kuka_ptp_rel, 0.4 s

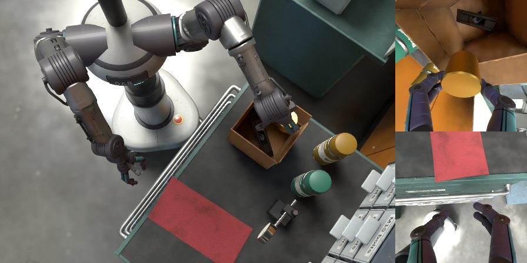R joints 150 -17 17 110 52 -14 19, 366 -12 73, 38 28 -88, 71 -70 9, 34, tips 0 -23 96, 8 22 97, -8 22 97. L joints 169 11 -23 96 -31 -60 5, 295 400 215, 4 41 -91, -95 -26 -16, 41, tips 0 27 95, 8 -26 97, -8 -24 97. Torso joints 323. Camera 496 141 1257, -19 2 -98, 13 99 0

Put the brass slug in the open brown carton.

R: PTP_REL {A1 -0.01, A2 -0.05, A3 0.00, A4 -0.03, A5 0.00, A6 -0.02, A7 0.03}
R: GRIP(33.8)
L: PTP_REL {A1 -0.65, A2 0.12, A3 -0.34, A4 1.52, A5 -0.34, A6 2.09, A7 0.82}
L: GRIP(25.8)
